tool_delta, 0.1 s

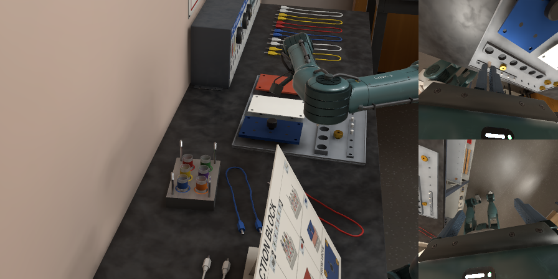R 781 562 1644, 0 100 0, 94 0 35, 110. L 297 780 1385, 37 93 3, -7 -1 100, 7. Base. Camera 889, 1 52 85, 100 -2 0

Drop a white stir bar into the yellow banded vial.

R500500500 L553474467500511498499 B500500500
